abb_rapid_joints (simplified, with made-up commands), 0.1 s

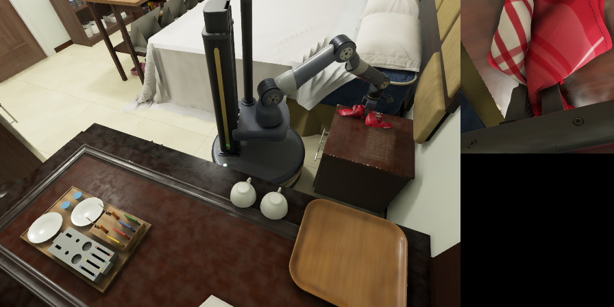R joints -15 65 58 0 57 34, 625 147 17, 0 0 -100, -33 -95 0, 11. Torso joints 95. Base. Camera 33 -1028 996, -13 64 -75, 99 11 -8
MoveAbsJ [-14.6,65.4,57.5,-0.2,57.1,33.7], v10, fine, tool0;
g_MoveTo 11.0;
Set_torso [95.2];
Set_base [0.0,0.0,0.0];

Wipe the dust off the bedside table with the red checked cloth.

MoveAbsJ [-14.1,70.1,47.7,0.2,62.0,33.0], v400, fine, tool0;
g_MoveTo 5.9;
Set_base [-0.1,0.0,0.0];
